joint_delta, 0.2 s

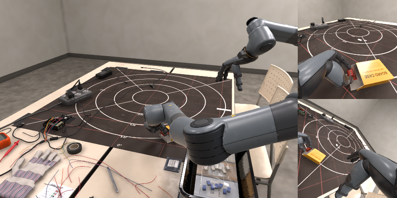R joints 91 34 -63 97 -119 94 -103, 506 88 275, 0 0 -100, 100 0 0, 96, tips 17 -13 122, 29 106 123, 6 107 125, -18 107 121. L joints 27 73 -43 93 84 -33 40, 620 343 44, 0 -55 -83, -98 -18 12, 11, tips 16 -27 124, 25 -64 125, 6 -45 63, -14 -43 56. Torso joints 584. Camera -150 796 619, 81 -41 -42, -45 -89 0

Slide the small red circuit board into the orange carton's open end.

L499500499503495503504489t502496499i500504499m500501503r500501502
